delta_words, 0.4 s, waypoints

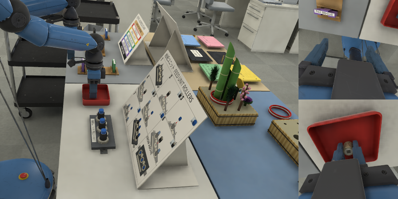R -153 629 1001, 0 100 0, 21 0 -98, 24. L -276 519 1148, 0 100 0, 21 0 -98, 94. Base. Camera 651, 7 53 84, 99 -14 0

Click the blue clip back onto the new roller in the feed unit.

R down 1 cw 1 open 18 L right 1 tipaway 0 B500500500
